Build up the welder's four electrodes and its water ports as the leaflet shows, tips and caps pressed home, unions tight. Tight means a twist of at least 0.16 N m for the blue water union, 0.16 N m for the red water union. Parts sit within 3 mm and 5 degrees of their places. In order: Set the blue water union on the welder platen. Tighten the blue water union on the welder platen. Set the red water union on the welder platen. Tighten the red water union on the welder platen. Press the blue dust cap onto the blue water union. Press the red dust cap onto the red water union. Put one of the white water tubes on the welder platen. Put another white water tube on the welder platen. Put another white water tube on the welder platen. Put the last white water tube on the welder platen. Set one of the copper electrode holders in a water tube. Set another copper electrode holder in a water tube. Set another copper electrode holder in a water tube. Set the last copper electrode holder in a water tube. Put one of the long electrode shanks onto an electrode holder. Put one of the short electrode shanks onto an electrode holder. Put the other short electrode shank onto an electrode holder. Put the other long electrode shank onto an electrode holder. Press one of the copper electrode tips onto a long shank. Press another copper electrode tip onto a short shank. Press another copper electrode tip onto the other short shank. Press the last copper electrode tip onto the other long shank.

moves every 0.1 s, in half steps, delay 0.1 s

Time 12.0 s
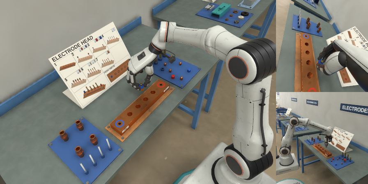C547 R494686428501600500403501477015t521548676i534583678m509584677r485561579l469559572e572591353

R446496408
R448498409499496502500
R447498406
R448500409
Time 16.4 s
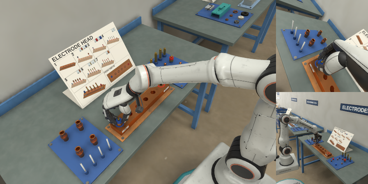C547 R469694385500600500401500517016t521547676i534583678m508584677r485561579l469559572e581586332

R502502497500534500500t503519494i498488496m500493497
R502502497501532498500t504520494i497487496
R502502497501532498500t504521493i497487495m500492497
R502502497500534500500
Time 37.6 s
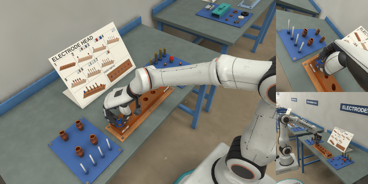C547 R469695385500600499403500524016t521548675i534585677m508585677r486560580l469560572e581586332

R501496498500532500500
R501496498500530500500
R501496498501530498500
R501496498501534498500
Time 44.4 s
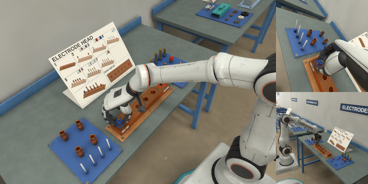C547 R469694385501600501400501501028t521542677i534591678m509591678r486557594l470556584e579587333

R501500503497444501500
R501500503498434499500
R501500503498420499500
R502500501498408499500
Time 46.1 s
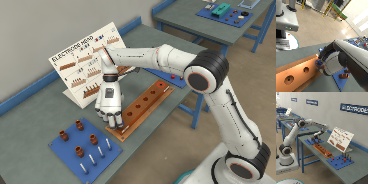C547 R469694385500600500493500400024t521544677i534590678m509589678r486557594l470556584e545602359

R503498499500504500500t500500499i500498499m500499499
Rt501510497i499494498m500495497r500500498l500500499
R503500499500502500500t502517495i498492498m500492496r500500496l501500496
R503498499500504500500t503524492i498489496m499489495r500500496
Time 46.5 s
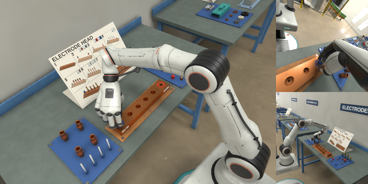C547 R469695385500600500490500400018t521546676i533586678m509586678r486557593l470556584e546602359

R503498499502512501500r500500496l501501496
R503498499502544501500i499489497m499489496r500500496l501501496
R503496499499580502500t503525491i498487496m500488495r500500496
R506496499498600503500t503528490i498485495m500487495r500501496l500501497
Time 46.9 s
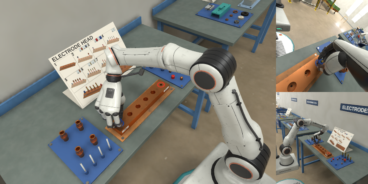C547 R469695385501600500468501405016t521548676i534585678m508584677r486557588l470557578e549599357

R506496499501606503500t503532488i497484494m500485494r499501496l500501497
R504496498502600504500r499501496l500501497
R504496498502592504500t504531489i497485495m499486494r499501496l500501497
R504496498502580504500t504530489i497486495m499487494
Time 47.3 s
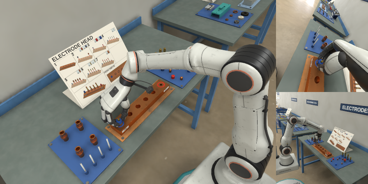C547 R469695385502600499411501454015t521548676i534585678m509584677r486557583l470558575e566590346

R504496498502564504500t503528490i497487495m499488494r500502498l500501498
R502496497502554504500t503525491i497488496m499489495l500501499
R502496497503552502500t503523492i497489496r500502499
R502496497502548501500t503522492i498489496m500490495r499502499
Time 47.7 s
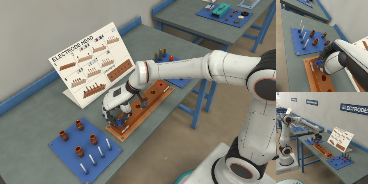C547 R469695385500600499400500500015t521548676i534585678m508584677r486559580l469559572e576587336

R501496498502540501500
R501496498502534501500t503523492i498488496m500489495
R501496498502532501500t503526491i497487496m499488495r500501499
R501496498502532501500t503528490i497486495m499487494
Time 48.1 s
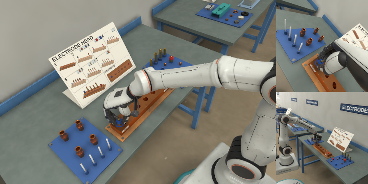C547 R469695385500600499405500530016t521548676i534585678m509585677r485561580l469559572e581586331

R499496497503532499500
R499496497501532498500t503527490
R499496497500532500500
R499496497502534501500
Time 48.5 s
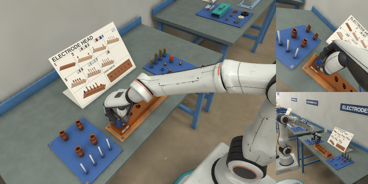C547 R469695385500600499415501553015t520548676i534585678m508585677r486561579l469559572e583586329

R499496497503534499500
R499496497501534498500
R499496497500536500500
R499496497500536500500
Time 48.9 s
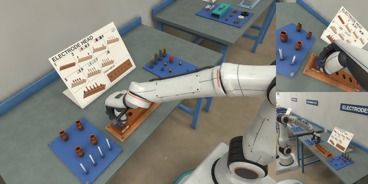C547 R469695385500600500431500573015t520549676i534585678m508585677r486561579l469559572e583586329

R499496497500548500500
R498496499501568498500
R498496499501582498500
R498496499499588497500
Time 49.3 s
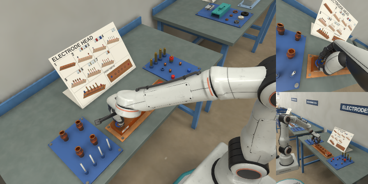C547 R469695385499600500468500595015t521549676i534585678m509585677r486561579l469559572e578587331

R498498499498594499500
R497498501498600499500
R499498502499604497500t506526490
R500498500498608496500
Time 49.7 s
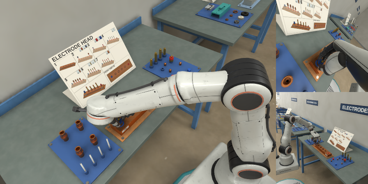C547 R468695385498600501538500592015t516549675i534583677m509586678r486561579l469559572e559591333

R503498499497608498500t511526491i497489496
R503498499496608500500
R503500499496608500500t515525492
R502498501496610500500t517523492m499488495
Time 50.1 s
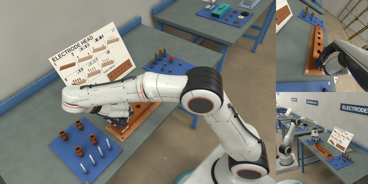C547 R469695385500600501593500537013t512550675i534584677m509584677r486561579l469559572e538601340

R500498504497604501500t518521493m500491497
R499498506497568501500t519519494m500492497
R501498510497526501500t519516495i497487496m500498499
Rt520514496i497488496m500499500
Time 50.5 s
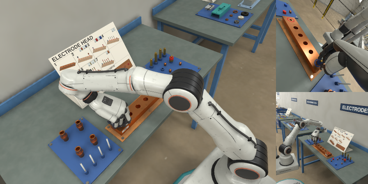C547 R468695384501600500597499478007t512554674i534586678m509578675r486561579l469559572e529610350

Rt519512497m500501500
R504496509501500503500m500501501
Rt518511497i497488496
Rt518510498
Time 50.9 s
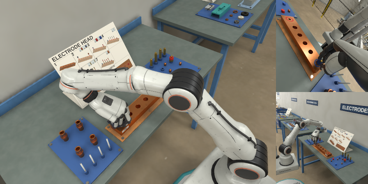C547 R468695384500600500597500477008t512553674i534587678m508579675r486561579l469559572e529610350

hold
Rt513508499i498491497
Rt505503500i500497499
R503498511502504501500t500500499i500501500
Rt501499500i500501500m500502500
R502498508500504500500t502498500i500502500m500502500
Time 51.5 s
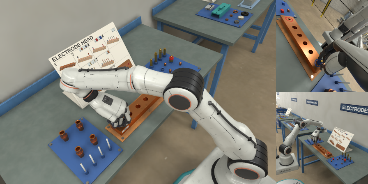C547 R468695384500600500597500475011t510552674i534588678m508580676r486561579l469559572e529610351

Rt502498500i500502500m500503500
R503498507502502501500t503495500i500505499m500507500r500499501l500499501
R504498505502502501500t507490502i500505500m501512501r500498506l501498505
R504498505500498500500t508491502i500503500m501512501r500498505l500498504
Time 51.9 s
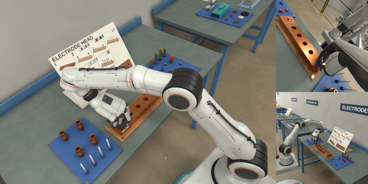C547 R468695385500600500596500473020t512548674i534592678m508586676r486560580l469559573e529610351

R503498499500462500500m501508501r500498509l501498508
R502498497502418501500t503498501i500499500m500501501r500500506l500499505
R503496495502396501500t502499501r500500505l501500504
R504496498503392499500r500500503l501500502
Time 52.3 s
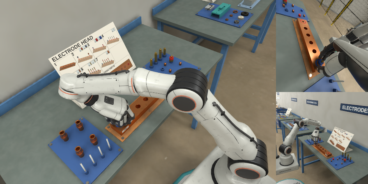C547 R468695385500600500599501512033t520540676i534594678m509595678r486558589l469556581e531607347

R504496498503392499500r500500503l501500502
R502494497503394499500r500499502l500500502
R502494497502394501500r500499502l500499502
R504492498502398501500
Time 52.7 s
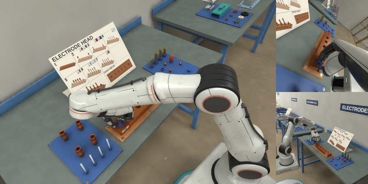C547 R468695385500600499560500580033t521540677i534593678m509594678r486558593l469556583e545596337

R504476498502434501500l501499501
R506456499
R512448515503494502500
R526452537502496501500
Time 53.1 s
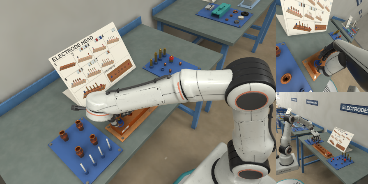C547 R469689385500600500524500597032t521540677i534593678m509593678r486557594l470555584e561590333

R543466564500494500500
R554480583500492500500
R559488591502492501500
R561490592502490501500
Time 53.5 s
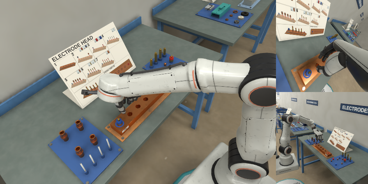C547 R478683399500600499518501598032t521540677i534593678m509593678r486557594l470555584e569588334

R561492592502488501500
R561494592502486501500
R562496590503486499500
R562496590504486500500
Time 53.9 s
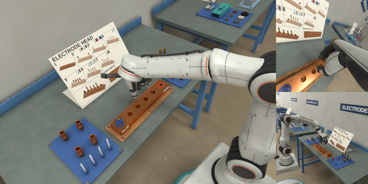C547 R490682419500600498509502600032t521540677i534593678m509593678r486557594l470555584e576587334

R561496592504486500500
R561496592504486500500
R559498591503486499500
R561500592503484499500
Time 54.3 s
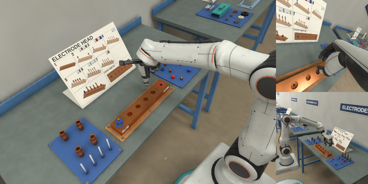C547 R503681439500600499497501600032t521540677i534593678m509593678r486557594l470555584e578587335

R561500592504484500500
R563500593504486500500
R561502592504486500500
R559502591502486501500
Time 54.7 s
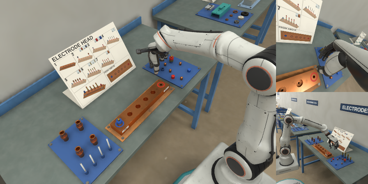C547 R516682459500600499485501599032t521540677i534593678m509593678r486557594l470555584e577588342

R561504592502486501500
R561504592504488500500
R561506592504490500500
R559508591504490500500
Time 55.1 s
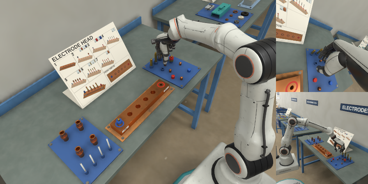C547 R528683479500600499475501597032t521540677i534593678m509593678r486557594l470555584e576590354

R557512587503490499500
R554516580502492501500
R538524556
R522528530504498500500
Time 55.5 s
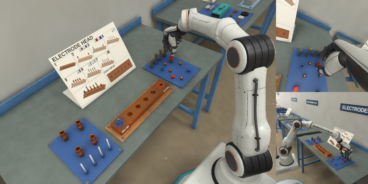C547 R540686498500600499468501595032t521540677i534593678m509593678r486557594l470555584e577596369

R507520511
hold
hold
hold
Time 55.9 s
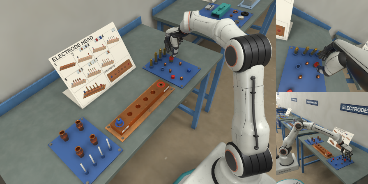C547 R541690500500600500467500594032t521540677i534593678m509593678r486557594l470555584e577599373

hold
hold
R499498494
hold
hold
